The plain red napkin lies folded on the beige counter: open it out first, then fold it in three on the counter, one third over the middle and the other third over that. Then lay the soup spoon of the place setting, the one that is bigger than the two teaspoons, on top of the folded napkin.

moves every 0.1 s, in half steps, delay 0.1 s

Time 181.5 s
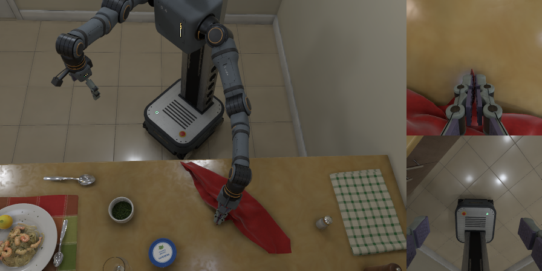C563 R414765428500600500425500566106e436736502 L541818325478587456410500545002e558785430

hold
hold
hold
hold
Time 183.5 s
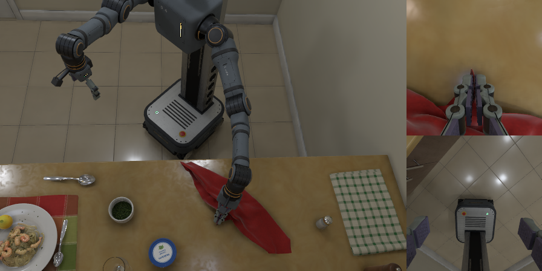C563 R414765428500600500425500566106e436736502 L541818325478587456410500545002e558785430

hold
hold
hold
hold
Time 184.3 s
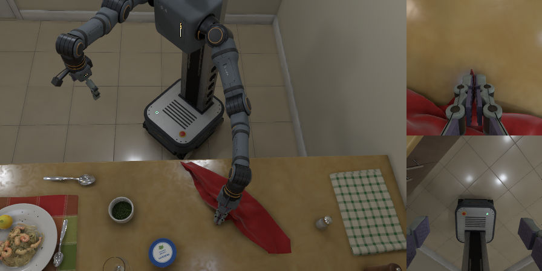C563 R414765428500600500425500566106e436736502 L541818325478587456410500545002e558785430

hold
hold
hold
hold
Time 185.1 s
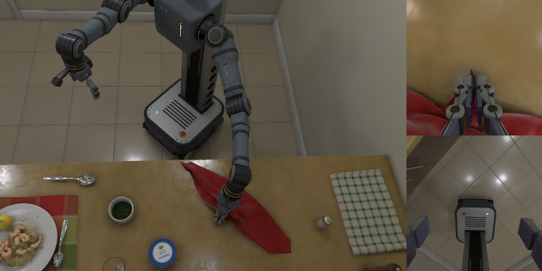C563 R414765428500600500425500566106e436736502 L541818325478587456410500545002e558785430

hold
hold
hold
hold
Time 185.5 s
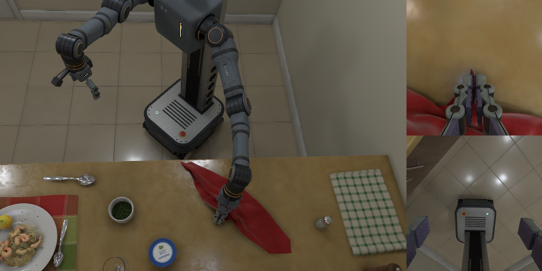C563 R414765428500600500425500566106e436736502 L541818325478587456410500545002e558785430

hold
hold
hold
hold
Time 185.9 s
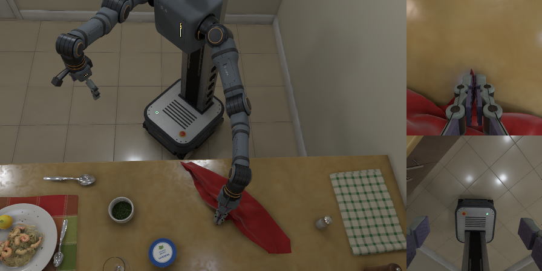C563 R414765428500600500425500566106e436736502 L541818325478587456410500545002e558785430

hold
hold
hold
hold
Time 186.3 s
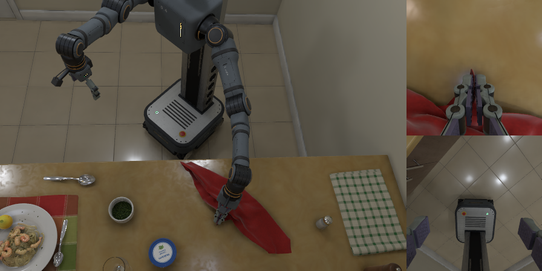C563 R414765428500600500425500566106e436736502 L541818325478587456410500545002e558785430

hold
hold
hold
hold
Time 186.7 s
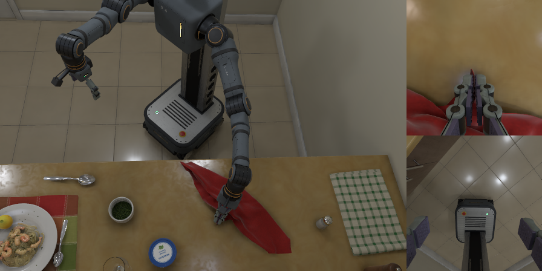C563 R414765428500600500425500566106e436736502 L541818325478587456410500545002e558785430

hold
hold
hold
hold
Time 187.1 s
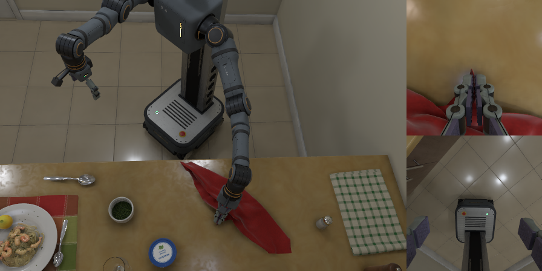C563 R414765428500600500425500566106e436736502 L541818325478587456410500545002e558785430

hold
hold
hold
hold
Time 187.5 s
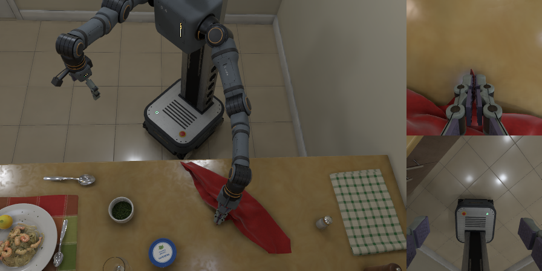C563 R414765428500600500425500566106e436736502 L541818325478587456410500545002e558785430

hold
hold
hold
hold
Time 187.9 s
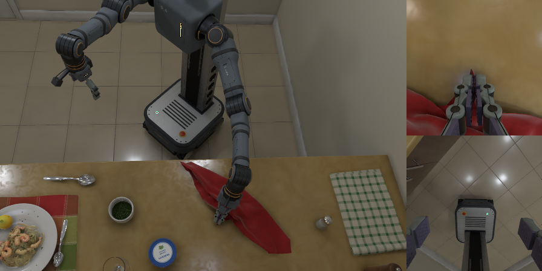C563 R414765428500600500425500566106e436736502 L541818325478587456410500545002e558785430

hold
hold
hold
hold
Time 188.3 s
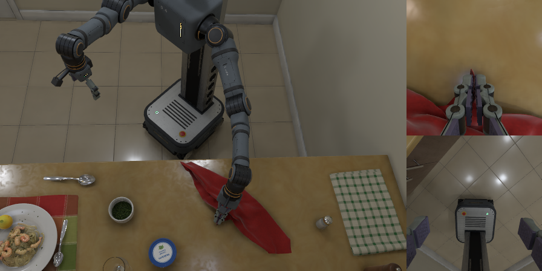C563 R414765428500600500425500566106e436736502 L541818325478587456410500545002e558785430

hold
hold
hold
hold
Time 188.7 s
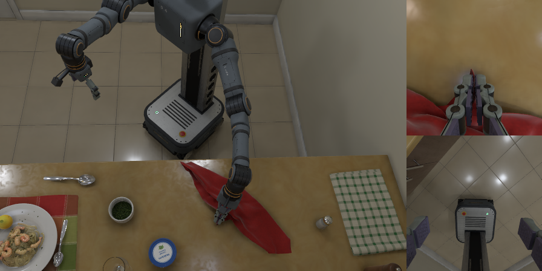C563 R414765428500600500425500566106e436736502 L541818325478587456410500545002e558785430

hold
hold
hold
hold
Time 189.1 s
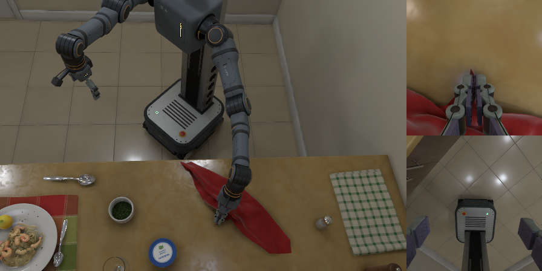C563 R414765428500600500425500566106e436736502 L541818325478587456410500545003e558785430

hold
hold
hold
hold
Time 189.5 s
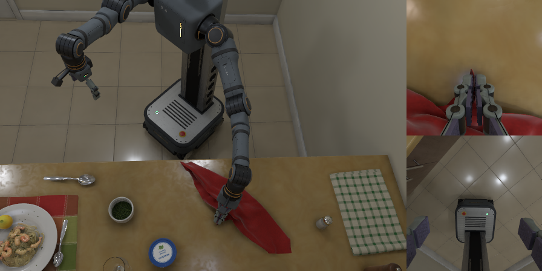C563 R414765428500600500425500566106e436736502 L541818325478587456410500545002e558785430

L501496504
L501486504
L499476504
L499458504
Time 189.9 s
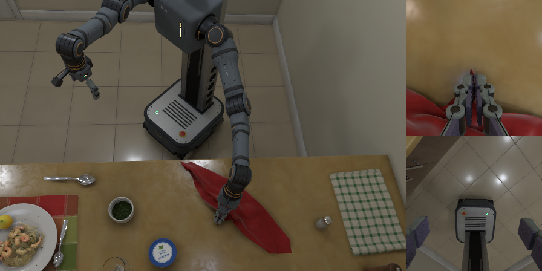C563 R414765428500600500425500566106e436736502 L541818324478587456410500545003e558785430

L499442504
L498426502
L498414502
L499408504498500500500
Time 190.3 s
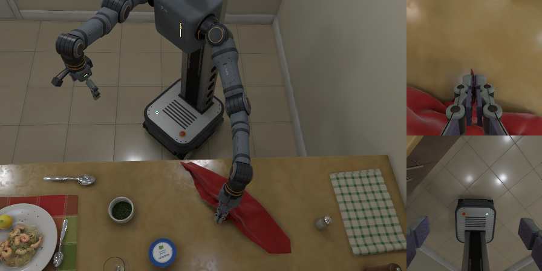C563 R414765428500600500425500566106e436736502 L541811324478587456410500545002e557782429

L501406506496498499500
L504404509494498499500
L506404511493498497500
L507402515493498497500
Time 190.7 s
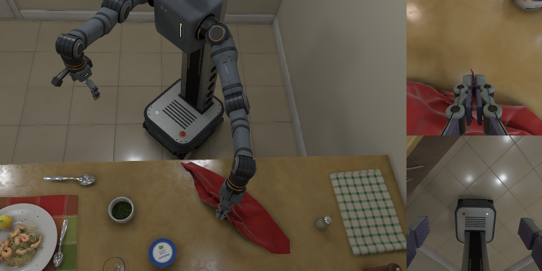C563 R414766428500600500425500566106e436736502 L541797324478586454410501544003e555777427

L507402517493498497500
L508402519491498498500
L510404520491498498500
L512406522489498498500
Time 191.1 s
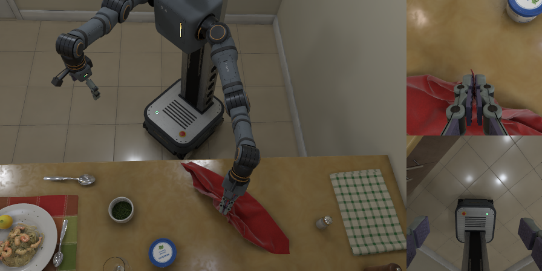C563 R414765428500600500425500566106e436736502 L542783326480585451410503543002e555773426

L514406522489498498500
L515406526489500498500
L515408526489500498500
L517416525489498498500
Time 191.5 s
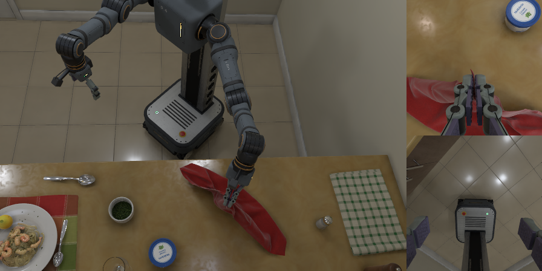C563 R414765428500600500425500566106e436736502 L544769329481582447410507542003e555769426

L515428524491498498500
L514442522492498500500
L512456518
L509470513
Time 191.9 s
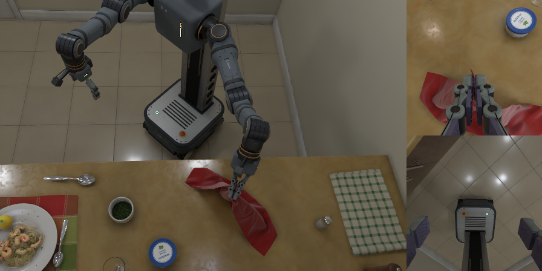C563 R414765428500600500425500566106e436736502 L546758332482580443409510541002e556766425

L504484509
hold
hold
hold
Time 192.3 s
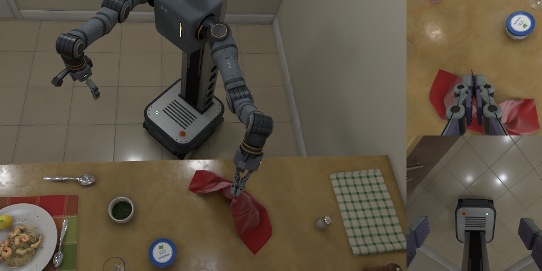C563 R414765428500600500425500566106e436736502 L548755333482579441409510541003e556765426

hold
hold
hold
hold
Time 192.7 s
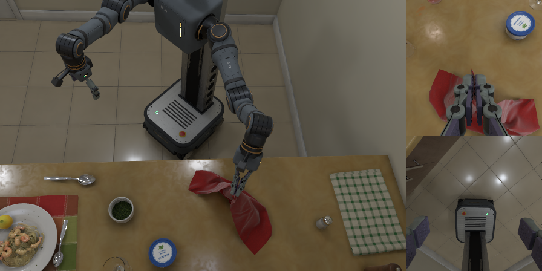C563 R414766428500600500425500566106e436736502 L547754333482579441409510541002e556765426

hold
hold
hold
hold
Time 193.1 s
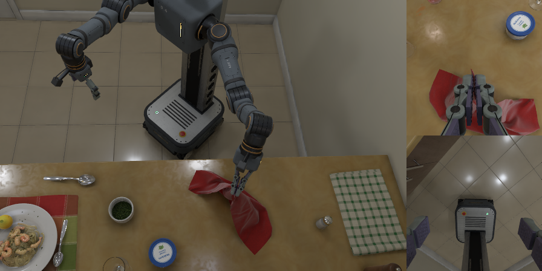C563 R414765428500600500425500566106e436736502 L547754333482579441409510541003e556765426

hold
hold
hold
hold
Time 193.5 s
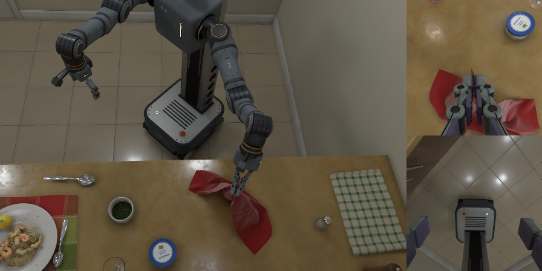C563 R414765428500600500425500566106e436736502 L547754333482579441409510541002e556765426

hold
hold
hold
hold
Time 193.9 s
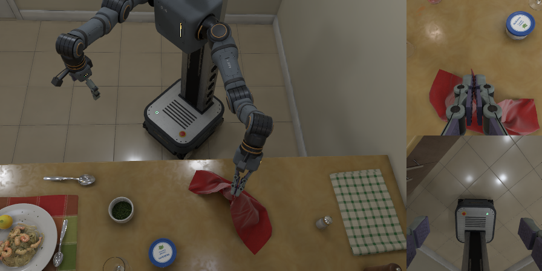C563 R414765428500600500425500566106e436736502 L547754333482579441409510541003e556765426

hold
hold
hold
hold
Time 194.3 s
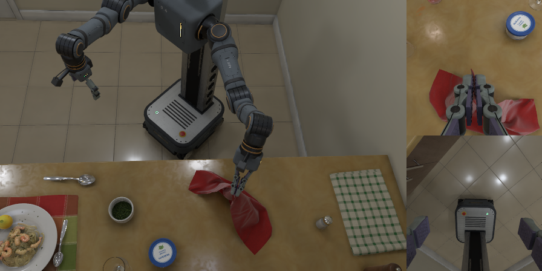C563 R414765428500600500425500566106e436736502 L547754333482579441409510541002e556765426

hold
hold
hold
hold
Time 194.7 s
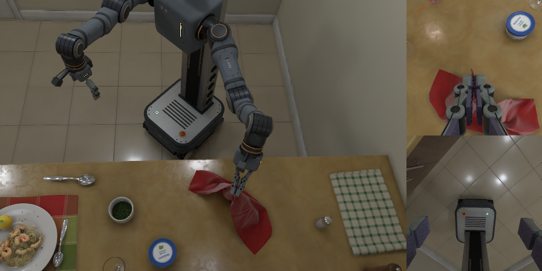C563 R414765428500600500425500566106e436736502 L547754333482579441409510541002e556765426

hold
hold
hold
hold
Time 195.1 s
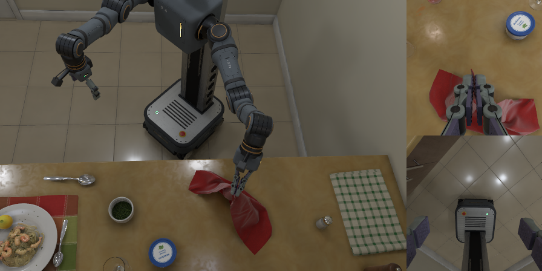C563 R414765428500600500425500566106e436736502 L547754333482579441409510541002e556765426

hold
hold
hold
hold
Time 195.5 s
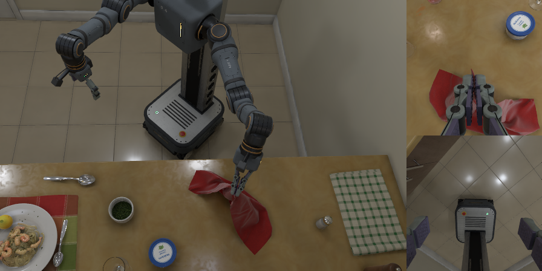C563 R414765428500600500425500566106e436736502 L547754333482579441409510541002e556765426

hold
hold
hold
hold
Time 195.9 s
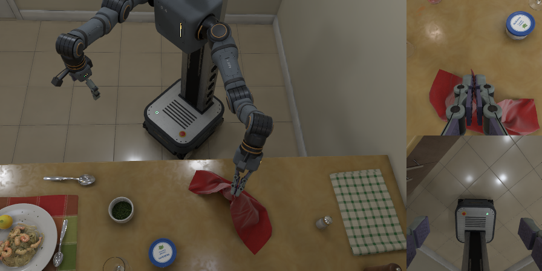C563 R414765428500600500425500566106e436736502 L547754333482579441409510541002e556765426

hold
hold
hold
hold
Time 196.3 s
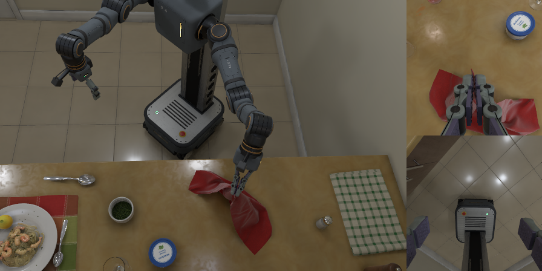C563 R414765428500600500425500566106e436736502 L547754333482579441409510541002e556765426

hold
hold
hold
hold
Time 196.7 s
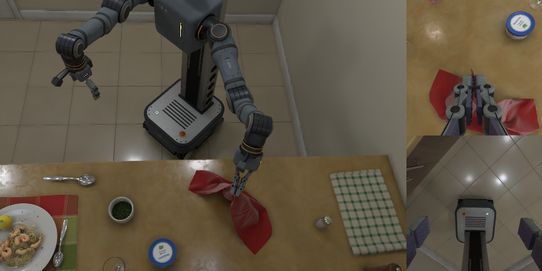C563 R414765428500600500425500566106e436736502 L547754333482579441409510541003e556765426

hold
hold
hold
hold
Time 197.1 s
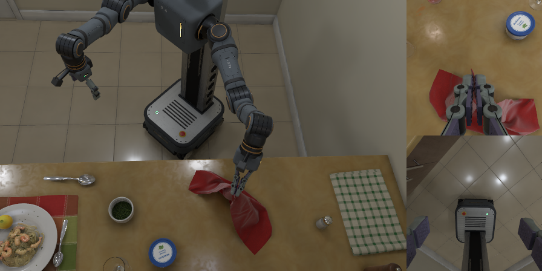C563 R414765428500600500425500566106e436736502 L547754333482579441409510541002e556765426

hold
hold
hold
hold
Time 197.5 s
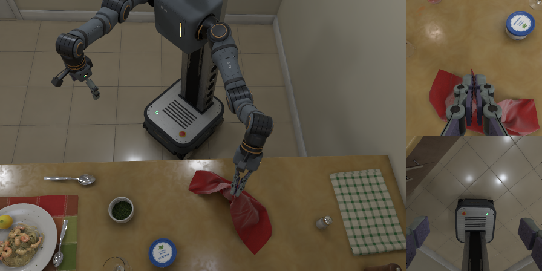C563 R414765428500600500425500566106e436736502 L547754333482579441409510541003e556765426

hold
hold
hold
hold
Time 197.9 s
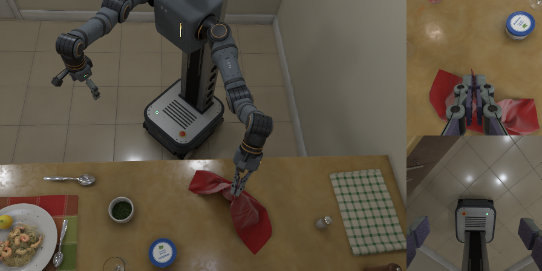C563 R414765428500600500425500566106e436736502 L547754333482579441409510541002e556765426

hold
hold
hold
hold
